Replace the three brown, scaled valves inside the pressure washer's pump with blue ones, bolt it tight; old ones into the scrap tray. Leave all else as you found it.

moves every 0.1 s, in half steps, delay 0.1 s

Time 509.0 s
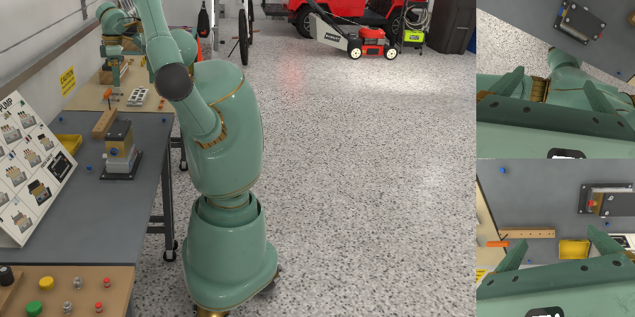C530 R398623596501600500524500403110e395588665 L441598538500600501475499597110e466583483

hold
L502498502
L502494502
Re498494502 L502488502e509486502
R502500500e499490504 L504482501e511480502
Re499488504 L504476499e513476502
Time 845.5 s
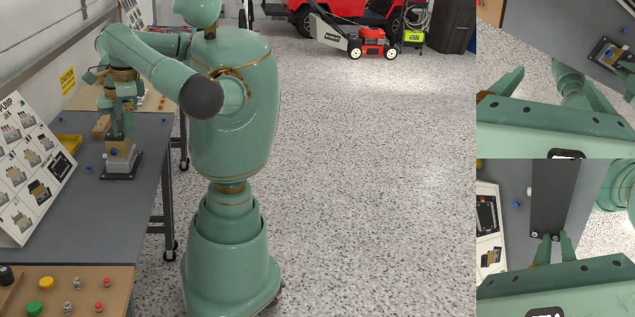C530 R414646535500600501593500537017e396587605 L434617489500600501470499595110e486576440

R500498502500534500500
R502500500
hold
hold
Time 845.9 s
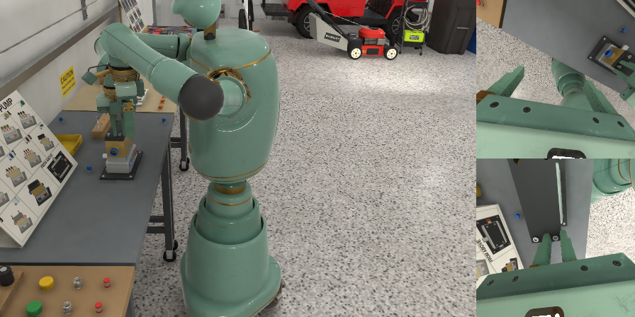C530 R414646535500600501599500516017e396589605 L434617489500600501470499595110e486576440

R500500502500500500490
hold
hold
hold
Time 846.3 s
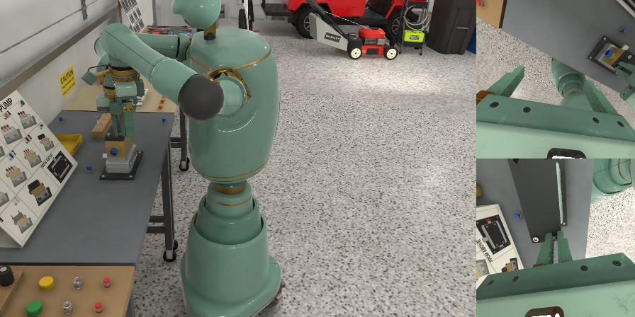C530 R414646535500600500599500516009e395589605 L434617489500600501470499595110e486576440

R502498502500498500500
R502498502500480500497
R502500502500456500505
R502498502500430500500
R502498502500408500500
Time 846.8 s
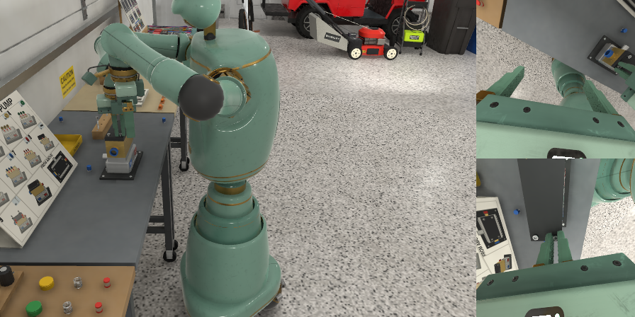C530 R414646535500600500595500531009e396589605 L434617489500600501470499595110e486576440

R502498502500396500500
R502498502500394500500
R502500502500396502500
R502500502500396502500
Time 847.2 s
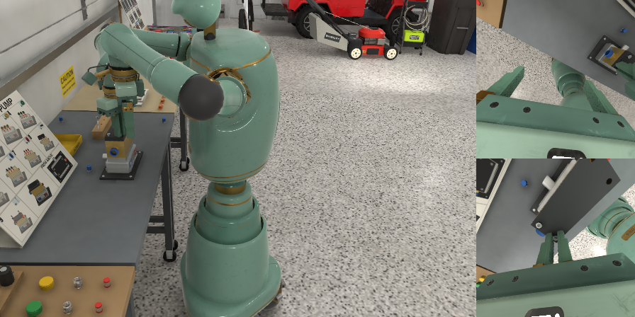C530 R414646535500600500549500587009e396585605 L434617489500600501470499595110e486576440

R502500502500394500500
R502500502500394500500
R502500502500396500500
R502500502500396500500
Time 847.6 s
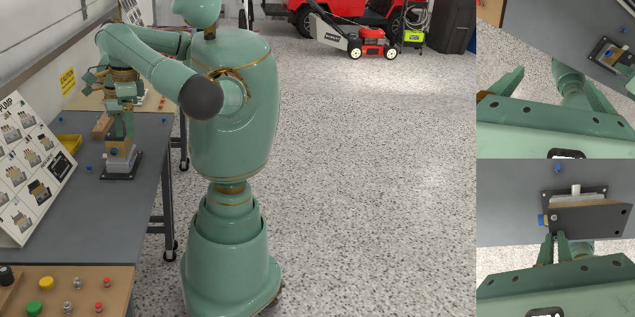C530 R414646535499600499471500596009e397581605 L434617489500600501470499595110e486576440

R502500502500396500500
R502500502500396500500
R502500502500396500500
R502500502500394500500
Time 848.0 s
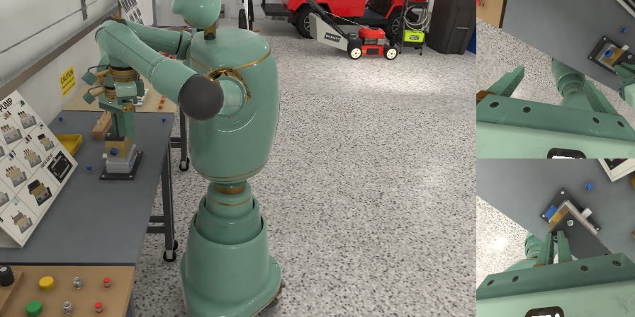C530 R414646535500600499412500547009e398579605 L434617489500600501470499595110e486576440

R502500502500394500500
R502500502500396500500
R502500502500396500500
R502500502500396500500
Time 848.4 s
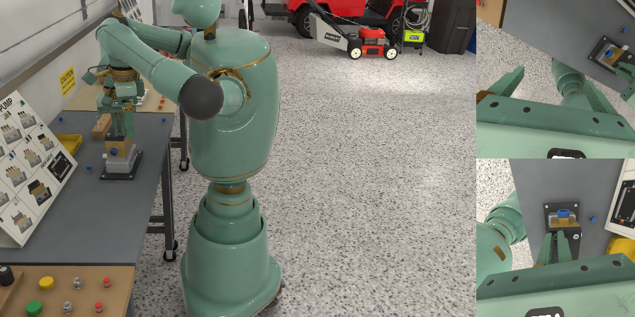C530 R414646535500600499405500469009e399577604 L434617489500600501470499595110e486576440

R502500502500396500500
R502500502500396500500
R504500501500396500500
R504500501500396500500
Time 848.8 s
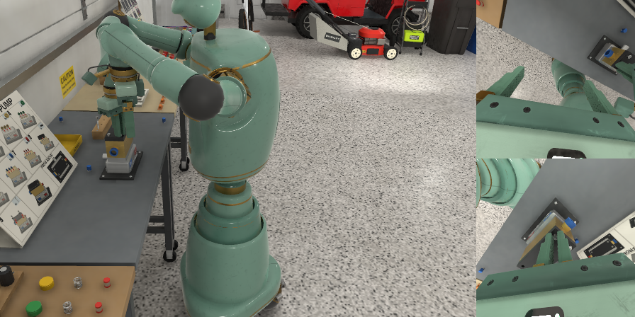C530 R414646535501600499456500410009e400575604 L434617489500600501470499595110e486576440

R502500502500394500500
R503500504500396500500
R503500504500396500500
R502500502502398500500
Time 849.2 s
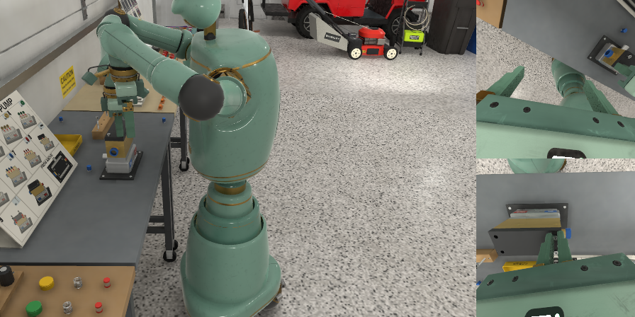C530 R414646535501600500533499406009e400574604 L434617488500600501470499595110e486576440

R502500502502416500500
R502498502500438500515
R502498502500466500509
R500498502500488500500
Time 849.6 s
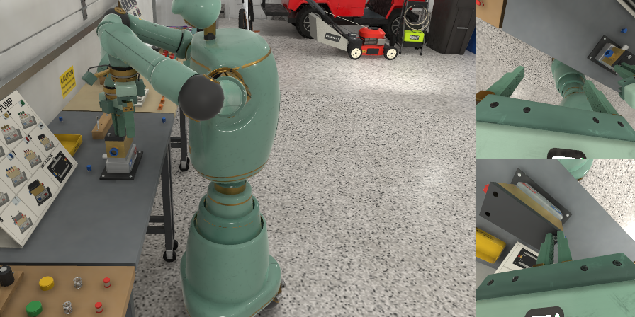C530 R414646535501600500583500444020e401573604 L434617489500600501470499595110e486576440

R500500500
R500500500500504500500
R500500500500522500500
R500498500500544500500
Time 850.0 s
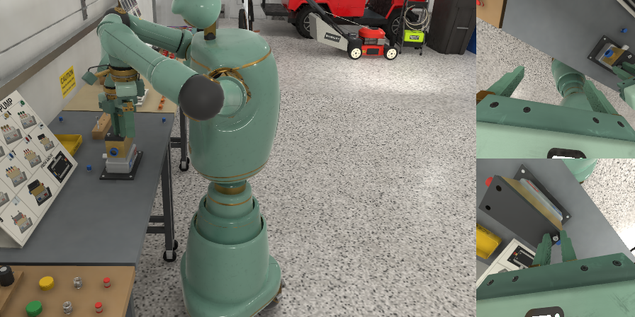C530 R414646535501600501585500448018e401573604 L434617489500600501470499595110e486576440

R502498500500570500500
R502500500500592500500
R500500502500602500500
R500498502500604500500
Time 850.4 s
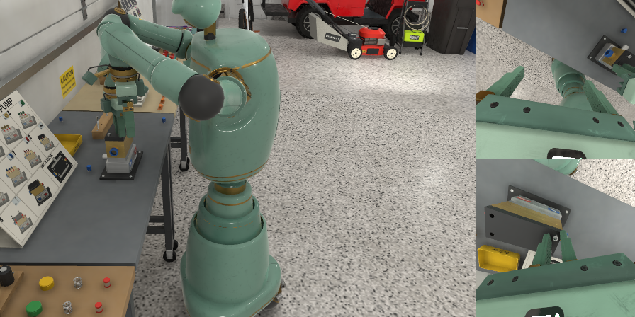C530 R414646535501600500550500413018e401573604 L434617489500600501470499595110e486576440

R500498500500604500500
R500498500500604500500e494514501
R500500500500604500500e494512503
R500500502500604500500
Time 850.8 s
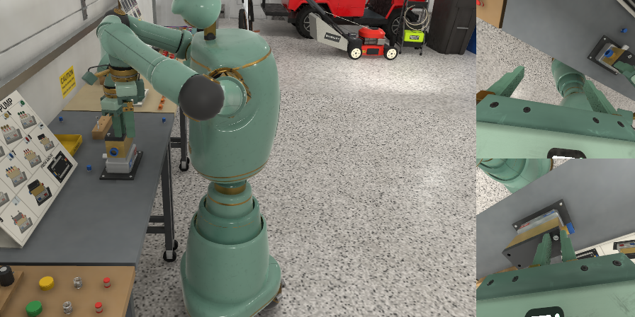C530 R414646535501600500473500404018e400575604 L434617489500600501470499595110e486576440

R500498502500604500500
R502498502500604500500
R502498500500606500500
R502500500500606500500
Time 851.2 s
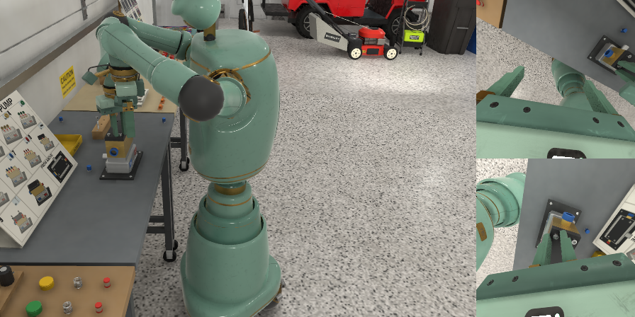C530 R414646535501600499412500452018e399576605 L434617489500600501470499595110e486577440

R500500500500604500500
R500500500500604500500
R502500500500604500500
R502500502500604500500
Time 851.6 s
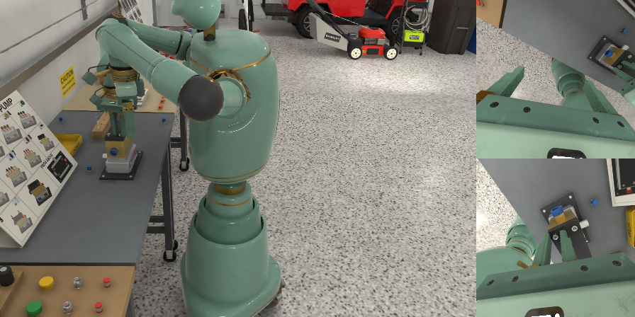C530 R414646535500600499405501530018e399578605 L434617489500600501470499595110e486577440

R502498502500604500500e494518501
R502498500500604500500e496516499
R500500500500604500500
R500502500502604500500
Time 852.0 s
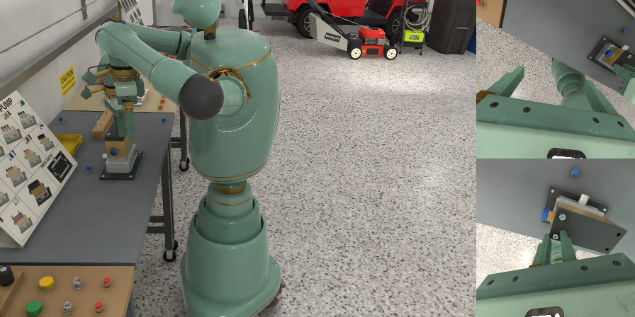C530 R414646535500600499455501589018e398580605 L434617489500600501470499595110e486576440

R500500500502604500500
R500500502500604500500
R502498502500604500500
R502498500500604500500
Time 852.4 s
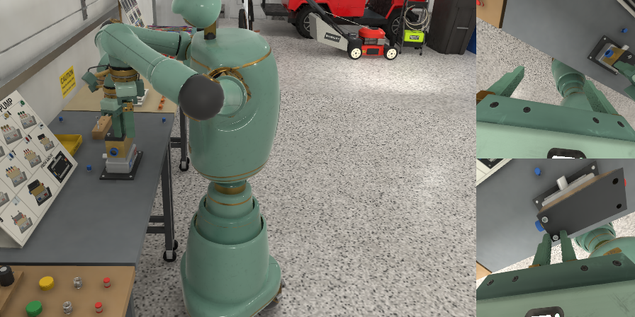C530 R414646535500600500532500595018e397583605 L434617488500600501470499595110e486576440

R502500500500604500500
R500500500500602500500
R500498502500584500500
R500498502502562500500
